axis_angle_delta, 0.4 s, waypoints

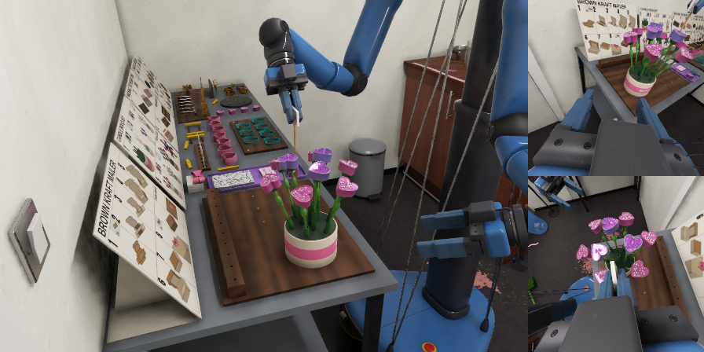R 522 19 328, 8 65 -75, 99 -13 -1, 10. L 438 391 205, 66 -66 -36, -71 -71 0, 73. Base. Camera 899 829 660, -30 -83 -48, -93 37 -6

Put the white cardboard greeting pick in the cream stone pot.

right position: 1.2 8.0 2.3; rotation: 0.64 -0.75 -0.14 0.1; gripper: 0.8
left position: 0.0 0.0 0.0
base: 0.0 0.0 0.0
